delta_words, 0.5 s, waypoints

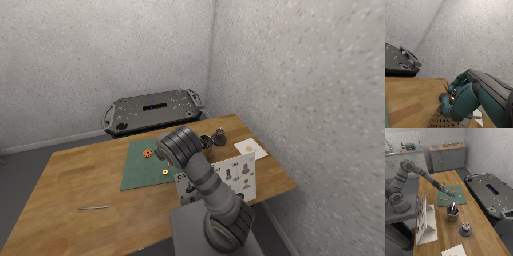R -58 625 522, 12 84 52, 66 -46 59, 5, tips 15 27 91, 15 52 91, 5 36 62. Base. Camera 817, 0 71 71, 100 0 0

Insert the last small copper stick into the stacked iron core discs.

R left 101 down 137 near 104 tipnear 4 cw 30 tipleft 26 open 1t500501500i500500500m500500500
